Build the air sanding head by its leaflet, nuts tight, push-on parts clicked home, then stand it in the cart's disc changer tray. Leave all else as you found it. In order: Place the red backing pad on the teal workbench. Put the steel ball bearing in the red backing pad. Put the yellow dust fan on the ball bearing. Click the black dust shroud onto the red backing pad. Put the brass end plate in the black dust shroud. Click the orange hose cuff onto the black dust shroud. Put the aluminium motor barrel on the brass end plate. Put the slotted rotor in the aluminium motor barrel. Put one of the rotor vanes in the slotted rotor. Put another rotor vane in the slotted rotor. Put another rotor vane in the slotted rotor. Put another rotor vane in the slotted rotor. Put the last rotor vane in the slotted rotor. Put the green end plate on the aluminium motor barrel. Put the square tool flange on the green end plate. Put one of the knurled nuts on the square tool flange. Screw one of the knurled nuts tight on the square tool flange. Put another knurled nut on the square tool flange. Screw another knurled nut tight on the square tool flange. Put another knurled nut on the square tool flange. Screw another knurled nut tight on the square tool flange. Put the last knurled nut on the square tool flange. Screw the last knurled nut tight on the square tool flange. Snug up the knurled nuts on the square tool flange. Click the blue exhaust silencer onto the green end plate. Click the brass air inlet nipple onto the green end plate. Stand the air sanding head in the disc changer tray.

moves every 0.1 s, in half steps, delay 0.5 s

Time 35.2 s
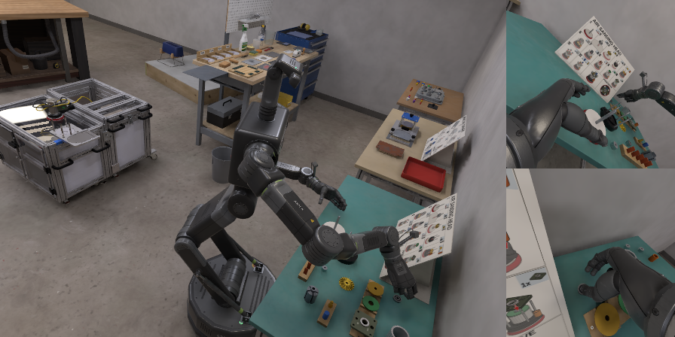C535 R671740430539591510524500403026t515526625i524568625m507568625r490540566l478539560e575679417 L625735538498509400400500502096t515512623i521394624m504394625r487393622l472396602e527731607

hold
hold
Rt500499500i500502501m500499500
Rt500491501i499511502m499491494
Rt500477502i497524502m498481478
Rt500468500i495531499m499480463
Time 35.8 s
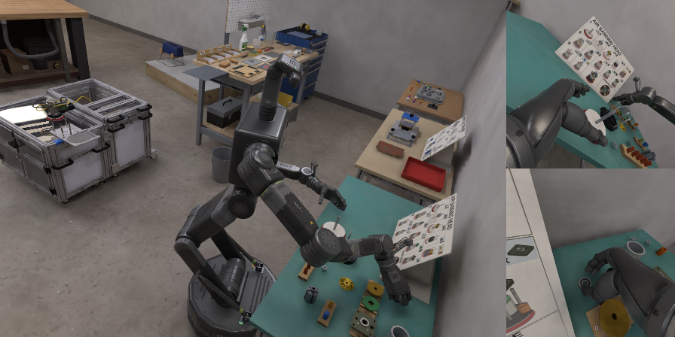C535 R670748431540591509524500403026t515526625i524568625m507568625r490540566l478539560e575684420 L625735538498509400400500502096t515512623i521394624m504394625r487393622l472396602e527731607

Rt500471497i493525496m501489462
Ri494513496m501495473
Rm500499489
Rm501499495
hold
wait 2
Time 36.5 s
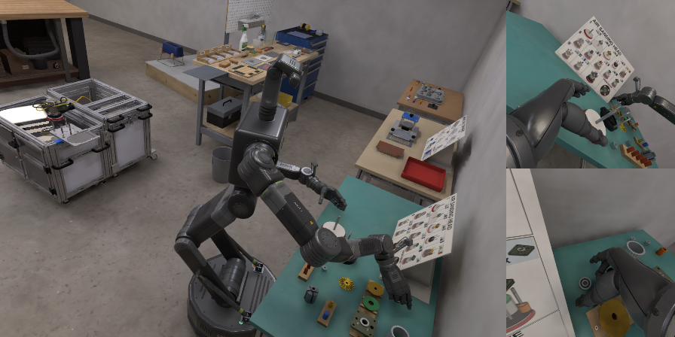C535 R670747431540591509524500403063t515495625i519601626m506545588r490540566l478539560e575684420 L625735538498509400400500502096t515512623i521394624m504394625r487393622l472396602e527731607

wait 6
Rt500505501i499500500
Rt500511501i500495500
Rt500515501i500490500
Rt500513497i500489497
Rt500511490i500490490
Rt501512483i501488483
Rt500509486i501490486
Rt500505492i500497492
